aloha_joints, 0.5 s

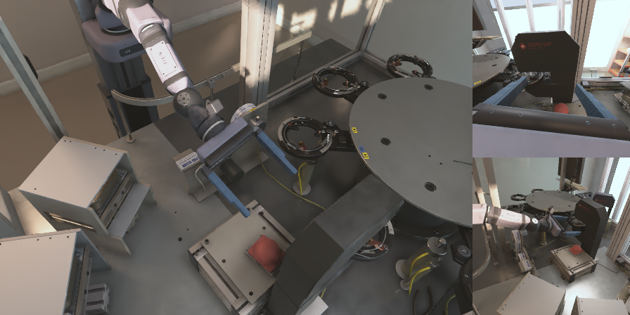R joints 7 70 43 -66 -14 -107, 898 -47 301, 95 10 -29, 5 -98 -20, 128. Torso joints 884. Camera 1142 -341 869, -49 40 -77, 62 79 2
[0.129, 1.223, 0.754, -1.154, -0.249, -1.865, 1.00, 0.884]

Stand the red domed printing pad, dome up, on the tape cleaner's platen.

[0.130, 1.216, 0.764, -1.139, -0.251, -1.879, 1.00, 0.830]
